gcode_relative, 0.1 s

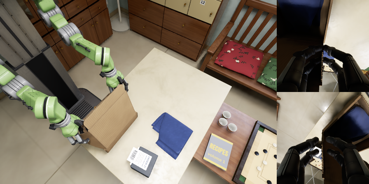R 622 -151 249, 29 4 -96, -64 75 -17, 17, tips 18 -17 147, 18 16 147, -18 18 147, -18 -19 147. L 610 137 247, 31 0 -95, -11 99 -3, 0, tips 18 6 146, 18 -7 146, -18 -8 147, -18 6 146. Base. Camera 963 -145 995, -33 39 -86, 79 61 -2

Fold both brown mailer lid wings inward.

T1 G91 G1 X0.0 Y0.0 Z0.0 A0.0 B0.0 C0.0 S7.1
T1 M100 (thumb) 0.0 1.6 0.0
T1 M100 (index) 0.0 -1.8 0.0
T1 M100 (middle) 0.0 -1.5 0.0
T1 M100 (ring) 0.0 1.5 0.0
